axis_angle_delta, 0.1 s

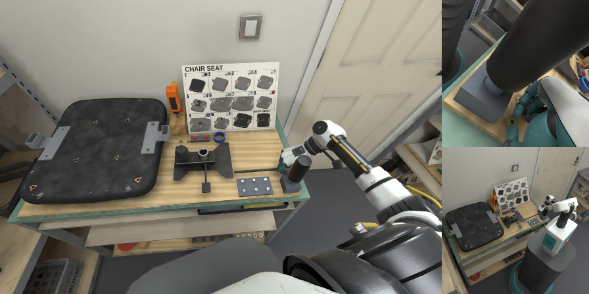R 355 -421 20, 1 2 -100, 22 97 2, 6, tips 17 29 107, 19 56 108, 7 44 70, -10 40 62, -21 40 56. Base. Head -20 50. Camera 72 -32 677, 59 -22 -78, -34 -94 0

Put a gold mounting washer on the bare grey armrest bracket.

position: -0.1 0.0 1.1; gripper: 0.3; thumb: 0.0 0.2 -0.2; index: 0.0 -0.3 -0.1; middle: 0.0 0.0 -0.2; ring: 0.0 0.0 -0.1; little: 0.0 -0.1 -0.1
base: 0.0 0.0 0.0
